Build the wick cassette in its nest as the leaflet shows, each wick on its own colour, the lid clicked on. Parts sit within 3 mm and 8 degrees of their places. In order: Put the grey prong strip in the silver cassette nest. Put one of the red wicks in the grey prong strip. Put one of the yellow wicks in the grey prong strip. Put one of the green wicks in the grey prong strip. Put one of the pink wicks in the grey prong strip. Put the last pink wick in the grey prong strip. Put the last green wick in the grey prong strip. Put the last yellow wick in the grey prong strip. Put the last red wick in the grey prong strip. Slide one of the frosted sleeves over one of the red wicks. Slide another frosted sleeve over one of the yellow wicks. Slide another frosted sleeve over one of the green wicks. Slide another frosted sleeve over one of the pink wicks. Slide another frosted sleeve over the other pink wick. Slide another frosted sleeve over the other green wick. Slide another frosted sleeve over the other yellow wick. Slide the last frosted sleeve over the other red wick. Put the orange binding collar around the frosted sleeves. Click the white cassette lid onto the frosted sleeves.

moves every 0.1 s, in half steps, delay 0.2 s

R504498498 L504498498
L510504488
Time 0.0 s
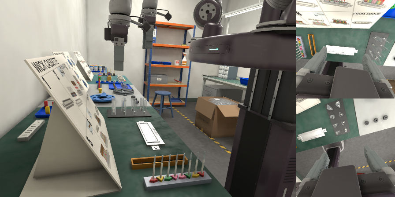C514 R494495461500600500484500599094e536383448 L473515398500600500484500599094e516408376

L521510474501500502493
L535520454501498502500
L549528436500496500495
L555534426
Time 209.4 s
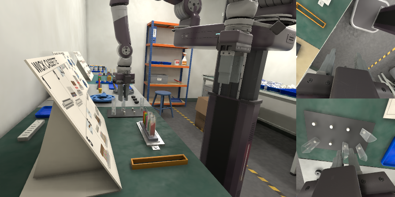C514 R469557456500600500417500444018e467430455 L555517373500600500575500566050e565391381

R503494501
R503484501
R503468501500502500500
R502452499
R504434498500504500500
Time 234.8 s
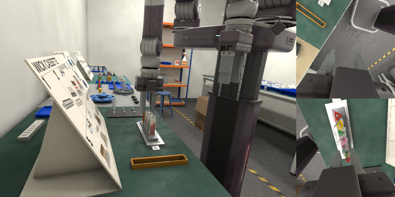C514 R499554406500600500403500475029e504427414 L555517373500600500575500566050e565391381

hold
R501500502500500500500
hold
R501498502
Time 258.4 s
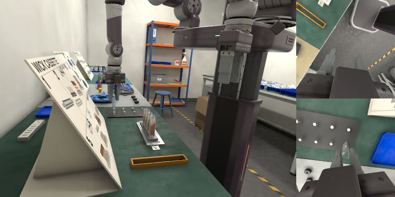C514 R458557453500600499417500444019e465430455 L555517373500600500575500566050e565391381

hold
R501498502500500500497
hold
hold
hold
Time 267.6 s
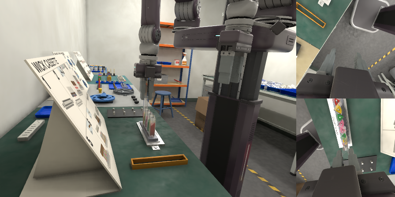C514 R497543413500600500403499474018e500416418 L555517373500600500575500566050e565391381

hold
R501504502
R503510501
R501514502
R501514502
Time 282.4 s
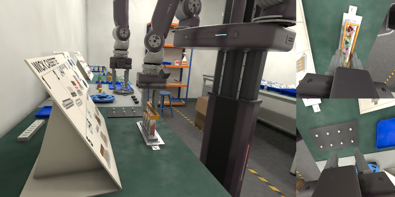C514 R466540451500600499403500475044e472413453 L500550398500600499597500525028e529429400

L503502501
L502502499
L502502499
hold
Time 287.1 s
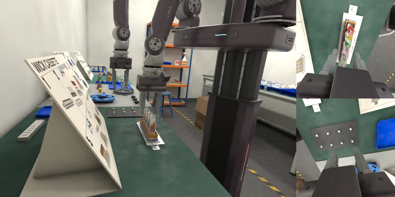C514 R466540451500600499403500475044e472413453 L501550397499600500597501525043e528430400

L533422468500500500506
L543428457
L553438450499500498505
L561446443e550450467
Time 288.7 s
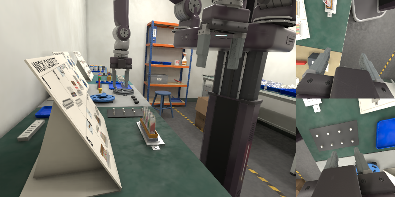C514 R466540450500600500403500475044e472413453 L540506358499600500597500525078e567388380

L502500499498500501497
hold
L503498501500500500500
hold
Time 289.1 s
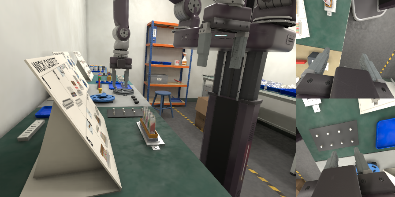C514 R466540450500600499403500475044e472413453 L540506358499600500597501525080e567388380

hold
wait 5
R497498504
R476500518
R445500542501500502500 L501500502
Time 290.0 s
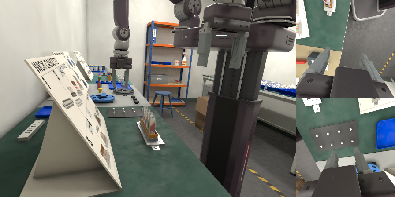C514 R466540450500600499403500475044e472413453 L540506358500600500597500525080e567388380

R419500566
R413496578500500500500
R431494569
R464494544500500500500
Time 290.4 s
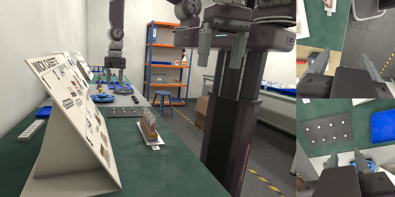C514 R453540460500600500403500475044e467415466 L540506358500600500597500525080e567388380

R488496517
hold
hold
hold
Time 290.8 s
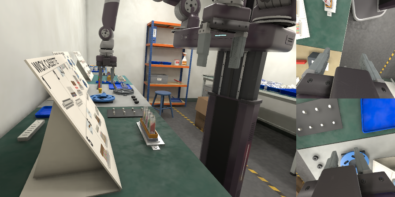C514 R446540468500600500403500475044e466415471 L540506359500600500597500525080e567388380

B502500500
B511500500
B525500500
B539500500
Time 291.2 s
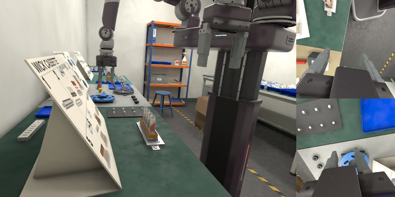C514 R445539468500600500403500475044e464415470 L540506358500600500597500525080e565388379

B548500500
B552500501
B550500501
B543500500
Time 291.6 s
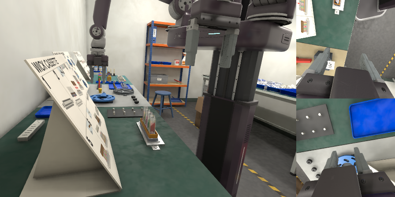C514 R431540457500600500403500475044e449415458 L526506348500600500597500525080e550388368

B533500500
B519500500
R506496504
hold
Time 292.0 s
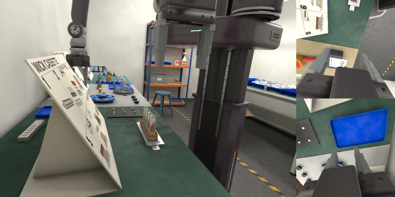C514 R418540447500600500403500475044e438415450 L512506338500600500597500525080e539388360

hold
hold
hold
hold
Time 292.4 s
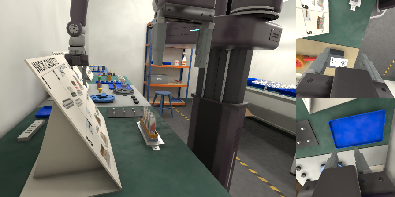C514 R418539448500600500403500475044e438415450 L513506338499600500597501525080e539388360

hold
hold
hold
hold
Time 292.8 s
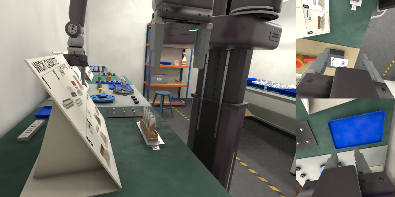C514 R417540447500600500403500475044e438415450 L512506337500600500597500525080e539388360

R502500499
R502508499e500512500 L502510499e499510498
R502524499e500526500 L502526499e500528500
R503540501e500542500 L503540501e499542498
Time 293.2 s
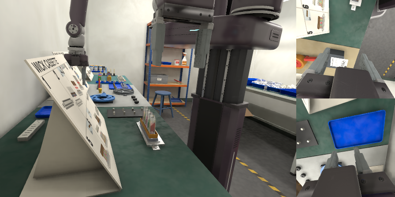C514 R418540447500600500403500475044e438416450 L512506338500600500597500525080e539389359

R503546501e497550499 L503546501e497546499
R503546501e497548499 L503546501e496546497
R502538499e500540500 L502538499e500540500
R503524501e503528501 L502524499e504530505
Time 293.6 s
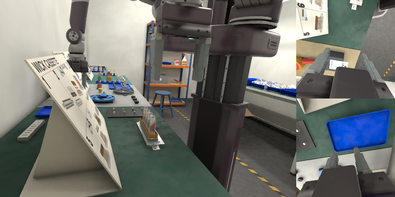C514 R418549447500600500403500475044e437426450 L512515338500600500597500525080e538398359

hold
R503498501
L503500501
hold
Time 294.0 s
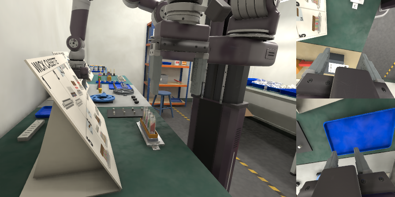C514 R418553447500600500403500475044e438429450 L512520338500600500597500525080e539402360

hold
R491498486
R478500473500500500504
R462500458
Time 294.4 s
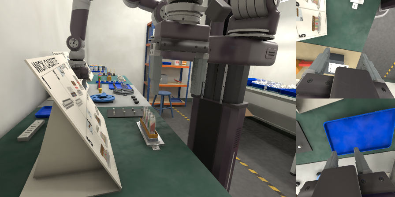C514 R417553447500600500403500475044e438429449 L512520338500600500597500525080e539402360

R451500448
R446500444
R446500444
R455502440
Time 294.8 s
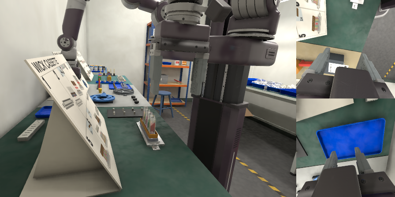C514 R408554437501600500403501475048e437434443 L512520338500600500597500525080e539402360

R465504433498502501500
R475506425
R483506424499502503500
R494506427499502503500
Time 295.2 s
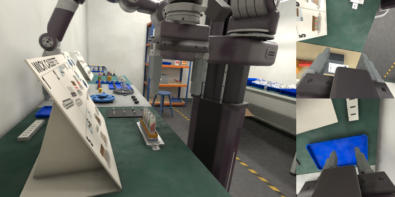C514 R399555424501600500403501475048e437441435 L512520338500600500597500525080e539402360

R504508431
R510508433498502501500
R512508432
R512508434
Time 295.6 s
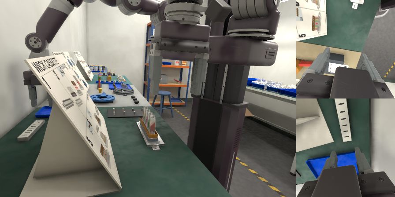C514 R398557408500600500403500476048e439447426 L512520338500600500597500525080e539402360

R511508437500502500500
R510506446
R506504462
R505502482
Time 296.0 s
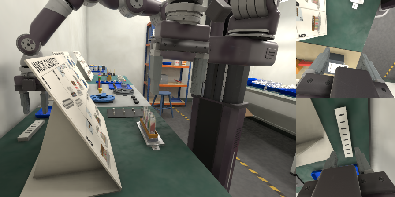C514 R400559394500600501402501478048e443452418 L512520338500600500597500525080e539402360

hold
hold
R501498502
hold
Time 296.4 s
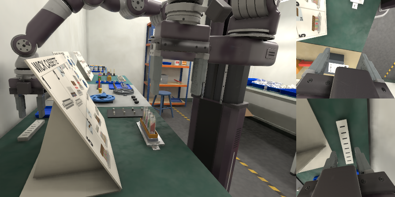C514 R401559391500600500402500478048e443454417 L512520338500600500597500525080e539402360

R500504500
R500512500500500500503
R499520498
R498526496498500501497
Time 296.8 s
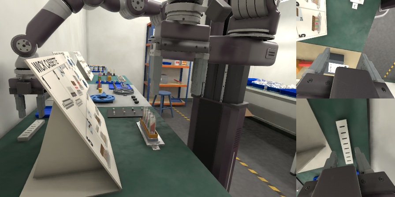C514 R401560391500600500402500478049e443455417 L512520338500600500597500525080e539402360

R499526498
R501524502501500502497
R501522502
R503522501500500500497
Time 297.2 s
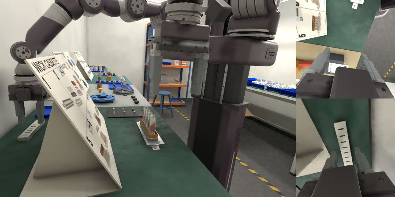C514 R400566390500600500402500478045e443462417 L512520338500600500597500525080e539402360

R501518502
R501512502
hold
hold
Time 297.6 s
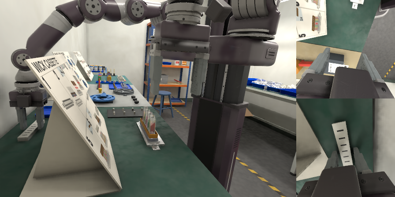C514 R400570390500600500402501478042e444466417 L512520338500600500597500525080e539402360

L503498501
hold
R503498501498500501495
hold
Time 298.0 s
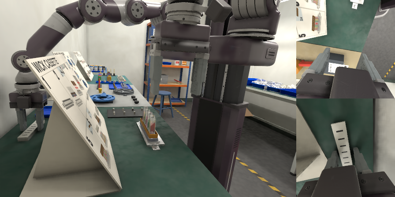C514 R400571390500600500402500478042e444467417 L512520338500600500597500525080e539402360

R503498501500500500500
hold
R503500501500500500496
R504500503
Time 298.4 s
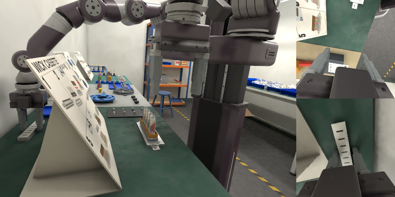C514 R400571390500600500402500478037e444466417 L512520338500600500597500525080e539402360

R504498503500500500467
R503498501
hold
hold
